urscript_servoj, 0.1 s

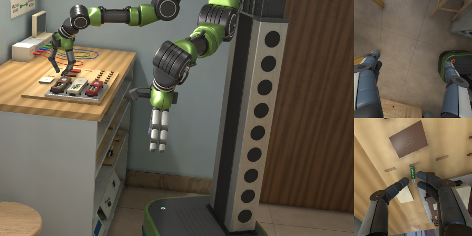R joints 2 12 74 -24 -53 -140, 598 -270 851, 0 0 -100, -84 54 0, 16, tips 0 -17 145, 12 16 147, -12 16 146. L joints 51 27 60 23 -115 33, 440 591 897, 10 7 -99, -16 -98 -9, 126, tips 0 75 145, 12 -74 147, -12 -74 147. Torso joints 750. Base. Camera 817 1838 1413, -31 -89 -33, -95 30 10
servoj([0.0284, 0.2125, 1.2979, -0.4215, -0.9281, -2.4454]) # right
rq_move(223) # right
set_thumb([0.000, -0.017, 0.145]) # right
set_index([0.012, 0.016, 0.147]) # right
set_middle([-0.012, 0.016, 0.146]) # right
servoj([0.8851, 0.4791, 1.0533, 0.3952, -2.0156, 0.5730]) # left
rq_move(0) # left
set_thumb([0.000, 0.075, 0.145]) # left
set_index([0.012, -0.074, 0.147]) # left
set_middle([-0.012, -0.074, 0.147]) # left
set_torso([0.750])
set_base([0.000, 0.000, 0.0000])

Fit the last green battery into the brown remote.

servoj([0.0282, 0.2154, 1.2746, -0.4283, -0.9094, -2.4349]) # right
rq_move(234) # right
set_thumb([0.000, -0.013, 0.145]) # right
set_index([0.012, 0.011, 0.147]) # right
set_middle([-0.012, 0.012, 0.146]) # right
set_base([0.000, 0.000, 0.0004])
